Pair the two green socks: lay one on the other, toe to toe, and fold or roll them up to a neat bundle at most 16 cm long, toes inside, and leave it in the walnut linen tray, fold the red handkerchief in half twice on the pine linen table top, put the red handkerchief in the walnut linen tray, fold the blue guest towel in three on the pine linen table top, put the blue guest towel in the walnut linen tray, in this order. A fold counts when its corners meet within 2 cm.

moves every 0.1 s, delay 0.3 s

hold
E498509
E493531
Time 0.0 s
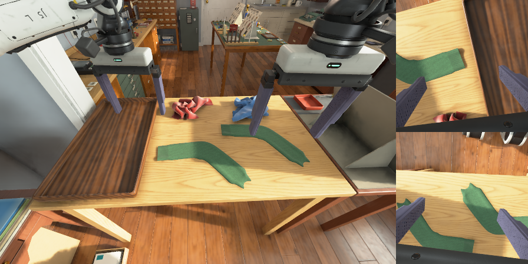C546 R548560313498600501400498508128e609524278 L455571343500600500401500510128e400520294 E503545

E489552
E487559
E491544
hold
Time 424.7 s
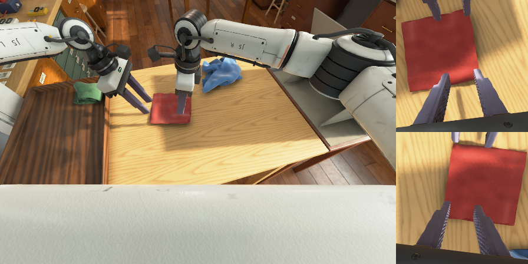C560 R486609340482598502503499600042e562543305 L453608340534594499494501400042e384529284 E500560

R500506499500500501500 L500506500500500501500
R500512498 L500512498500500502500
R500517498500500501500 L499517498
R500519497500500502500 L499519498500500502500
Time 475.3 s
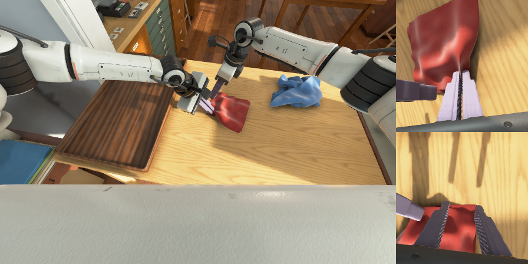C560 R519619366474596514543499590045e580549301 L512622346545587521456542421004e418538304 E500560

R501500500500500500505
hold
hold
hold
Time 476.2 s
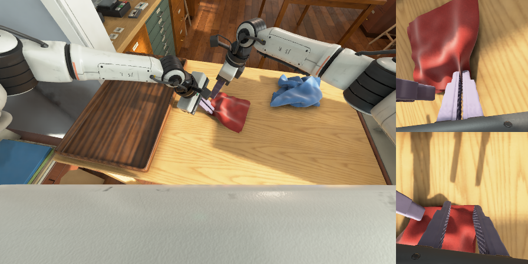C560 R520618365474595514541498591040e582549300 L512622346545587521456542421004e418538304 E500560

R518493488499486495500
R515496487500485495500
R514498487501484494500
R513500484501484494500
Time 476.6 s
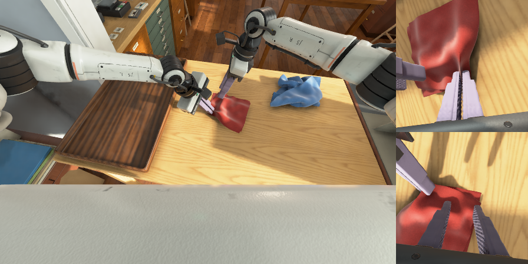C560 R527613362478597507521498598040e586545300 L512622346545587521456542421004e418538304 E500560

R512500481501484494500 L499502500499500500500
R512500479502484494500 L499503499496500501500
R511500478502483494500 L499503498492501502500
R510500476501483494500 L499503499490501502500
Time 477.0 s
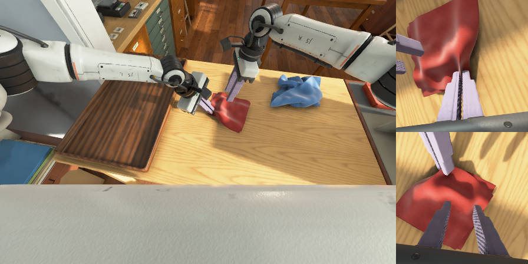C560 R533611356485599504497496600040e590544298 L512622346545587521456542421004e418538304 E500560

R510499476501484494500 L500503499490501502500
R509499477501484494500 L500503500491501502500
R508499478501484494500 L500503500491501502500
R505499480501484494500 L500503500490500502500
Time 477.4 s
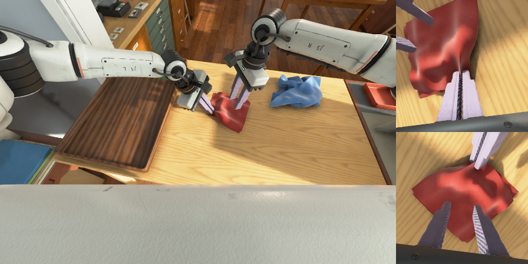C560 R538611347493600504471494596040e596542295 L512622346544589512455534417004e420540304 E500560

R503500482501483494500 L500503500490500502500
R502500485502483494500 L500502500490501502500
R501500487502484495500 L500502499491501502500
R497502490502485496500
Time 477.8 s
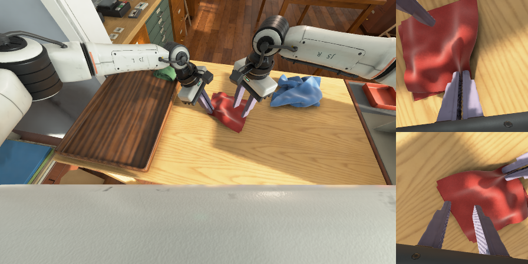C560 R541610338501600506448495586040e600540293 L512623346542591499453521414004e426543305 E500560

R493505493503486496500 L500501499498500501500
R489507496503487497500
R488509497503487497500
R489509498503486497500
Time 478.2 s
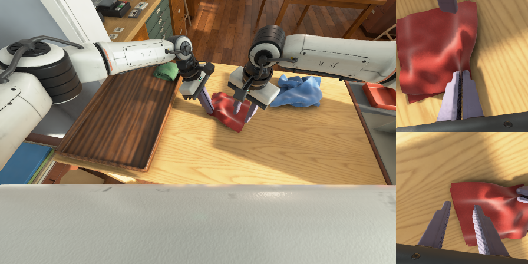C560 R540610333506599510429497570040e601539293 L512623347540591488452509413004e432545305 E500560

R490507500503487498500
R494504500502492499500
hold
R500500500
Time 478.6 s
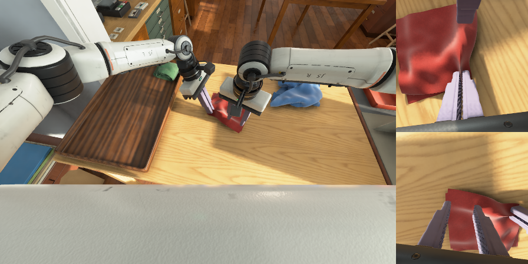C560 R535614331509598517416498554040e597540295 L512623346539591487452509413004e433545305 E500560

hold
hold
R501504500501503500500
R503508500502505499500
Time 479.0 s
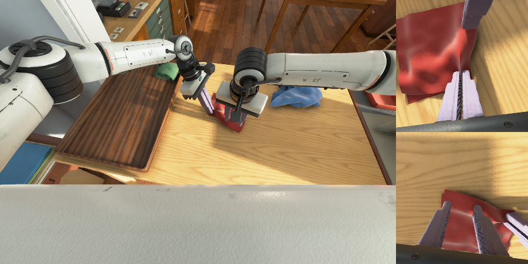C560 R533615331508598519412498547040e596541295 L512623347539591487452509413004e433545305 E500560

R504510499502505498500
R504509499502506499500
R503509499502506499500
R503509500502505499500e496501502
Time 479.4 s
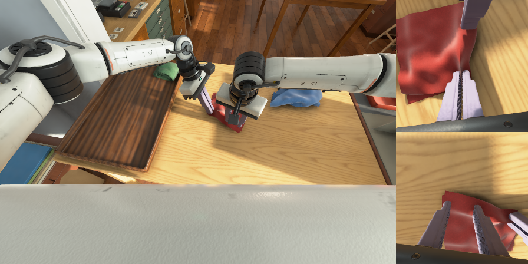C560 R534617331510597521414498551040e596542295 L512623347539591487452509413004e433545305 E500560

R502508500501503499500
R501507500
R500508500
R501508500
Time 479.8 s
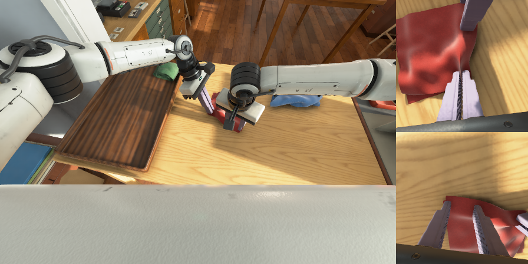C560 R535620331513597522419498558040e595543296 L512622347539591487452509413004e433545305 E500560

hold
hold
hold
hold
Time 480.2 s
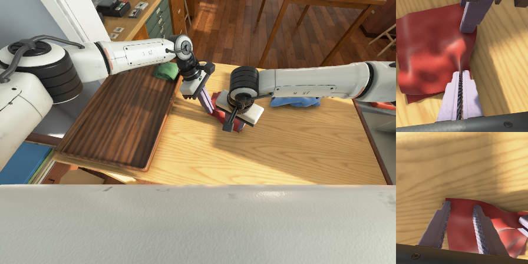C560 R535622331513596523419497558039e595544296 L512622347539591487452509413004e433545306 E500560

R500505500500501499497
R500505500499501499494
R500505501499500500500
R499505501499500500490
R499505500
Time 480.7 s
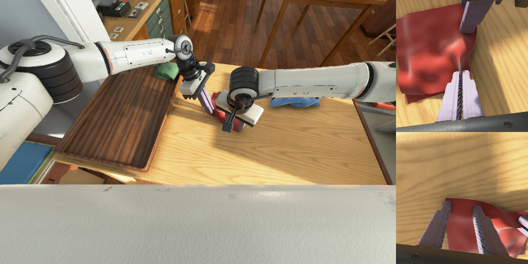C560 R535622331514596523419497559039e595544296 L512622347539591487452509413004e433545306 E500560

R499505500499500499497 L500501501
R499505500
R499505500500500500497
hold
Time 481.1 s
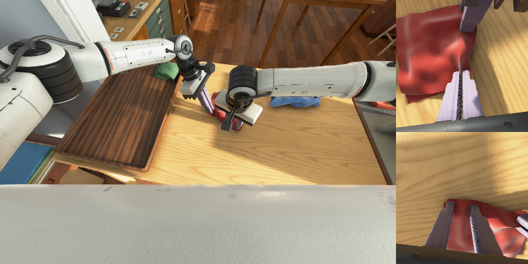C560 R534622332513596523419497559027e594544296 L512622347539591487452509413004e433545306 E500560

R500505499499500499497
R499505500
R499505500499500499497
hold
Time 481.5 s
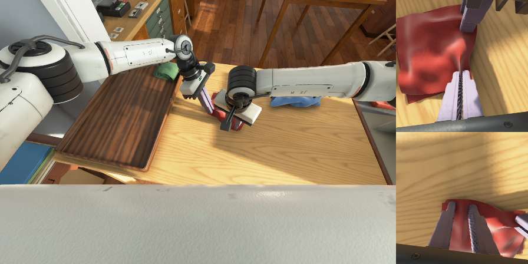C560 R534622332513596524419497559022e594544296 L512622347539591487452509413004e433545306 E500560

R500505499499500500497
R499505500
R500505500499499500496
hold
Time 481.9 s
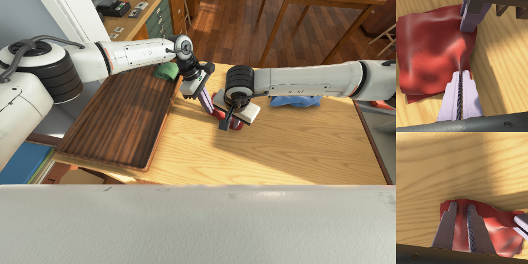C560 R533622332514596524419497559016e593544297 L512622347539591487452509413004e433545306 E500560

R500505499499500499497
R499505500
R500505500499500500497
R500505500499500500500
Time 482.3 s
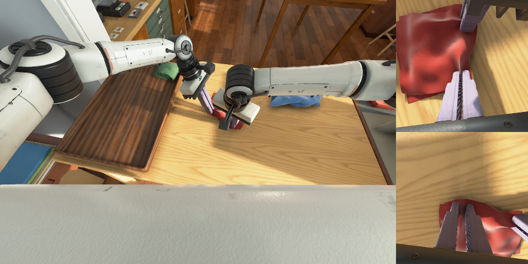C560 R533622333513596524419497558010e593544297 L512622347539591487452509413004e433545306 E500560

R500505500
R499505500
R499505500
R499505500
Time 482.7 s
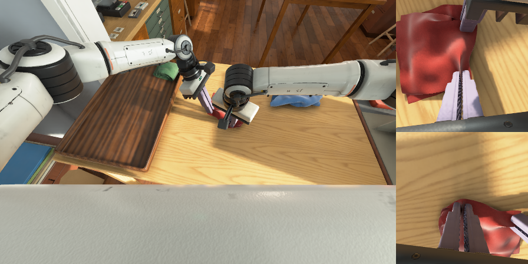C560 R532622333513596523419497559007e592544297 L512622347539591487452509413004e433545306 E500560

R499505500
R499506500
hold
hold
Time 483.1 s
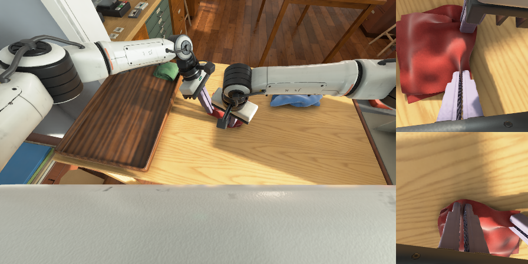C560 R532622333513596523419497559007e592544298 L512622347539591487452509413004e433545306 E500560

hold
hold
hold
hold
hold
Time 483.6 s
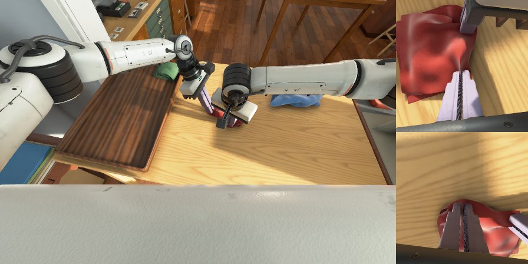C560 R532622334514596523419497559007e591544298 L512622347539591487452509413004e433545306 E500560

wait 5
R500504500
R500502500499500500504
R501502499
R502502498500500500509
R502502498
R502502498500500500505
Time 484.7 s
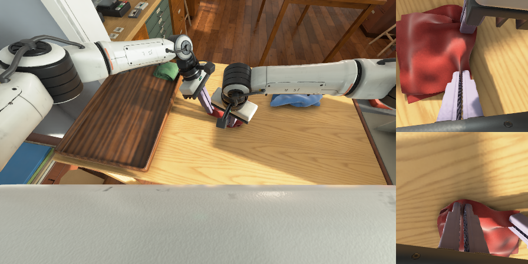C560 R532622333514596523419497559007e591544298 L512622347539591487452509413004e433545306 E500560

R503502498
R503502497499500499504
R504501497
R503502497499500500505
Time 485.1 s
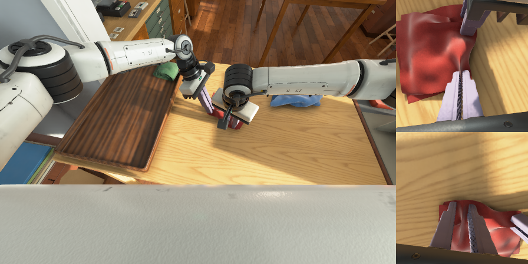C560 R532622333513596523419497559021e592544297 L512622347539591487452509413004e433545305 E500560

R503502498
R503502498500500500505
R503501497
R503501497500500499505
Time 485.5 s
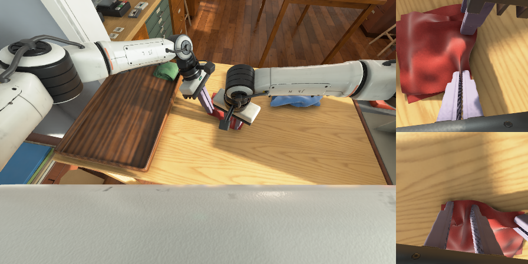C560 R534622332514596523419497559030e593544297 L512622347539591487452509413004e433545305 E500560

R503501498
R502502499
R502502499499500500500
R502501499
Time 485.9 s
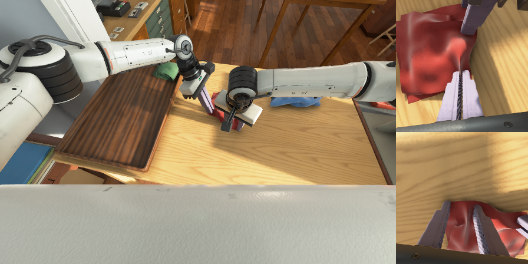C560 R535622331514596523419497559040e594544296 L512622347539591487452509413004e433545305 E500560

R502497499
R502492499
R501487499
R501485499
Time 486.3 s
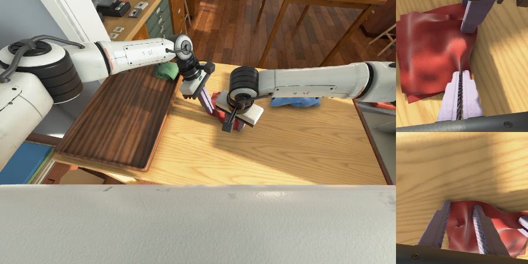C560 R535622331513596523419497559040e595544296 L512622347539591487452509413004e433545305 E500560

R501485499
R502486498500501500505
R504487497498506503500
R506489497496512507500
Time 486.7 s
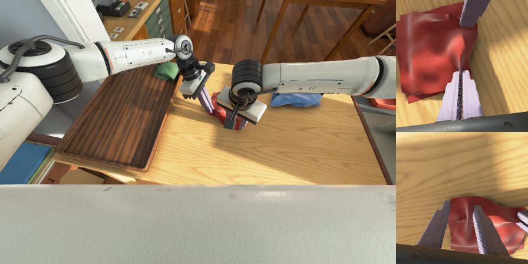C560 R536617330514596523419498559040e596541295 L512622347539591487452509413004e433545305 E500560

R508490497496516508500
R511491496496516508507 L500500500501500501500
R514491495496516508500 L501497501502500503500
R517491495496516508510 L502493501504499505500
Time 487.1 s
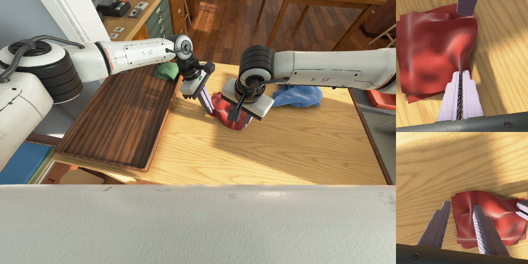C560 R538611329511598519425495566040e600539294 L512622347539591487452509413004e433545305 E500560

R518490494496515508500 L504487501504499507500
R519490493496515508500 L505482500504500507500
R520491494496516508500 L506477500504500507500e512475502
R520492495496516508505 L507474501505499507500
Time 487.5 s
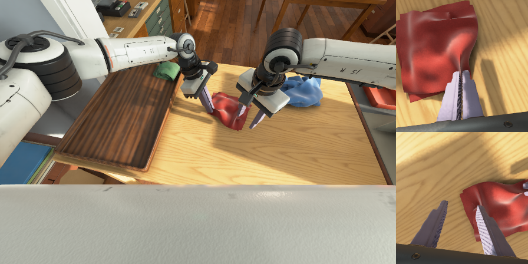C560 R544607326502599512444492583050e608539287 L512621347536593491452509413004e433542306 E500560

R519492495495515508500 L507473501505499507500
R518491495495516508500 L506473501504499507500
R517492495496516507500 L507473501504499506500
R515493496497514507500 L508475502505500506500
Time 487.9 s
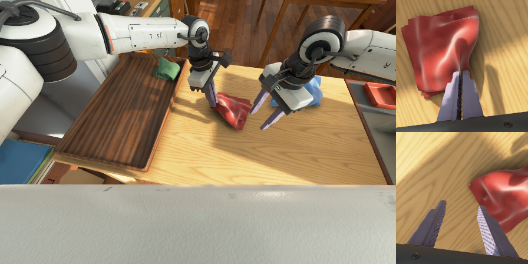C560 R554604323492599506467491594055e618538277 L515611347526597497452511413004e438532306 E500560

R509496497498509505500 L506484501503500504500e509495499
R503499499499503501505 Le500510501
Le497517502
Le496519501
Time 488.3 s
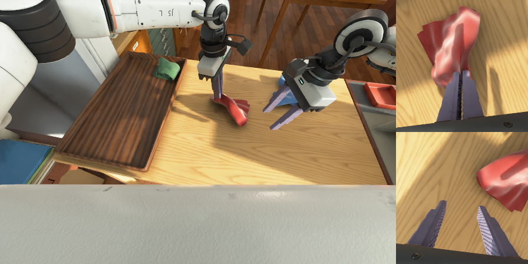C560 R561600321481598504490494599055e625537267 L519600347516599505451512413004e444523306 E500560

R502499500499504502500 L502493501502499501500e500510500
R505496498497510506500e506499489 L507480502504499504500
R507496498497511506500 L510470502506499507500
L511466501506499507500
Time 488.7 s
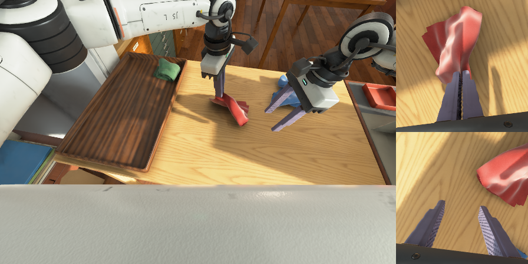C560 R562601320481598503493495600060e626538266 L519600347515599505452512413004e444530306 E500560

R501501499 L509469501506499507500
L506469503506499506500
L504472501505499506500
L503473499504499506500
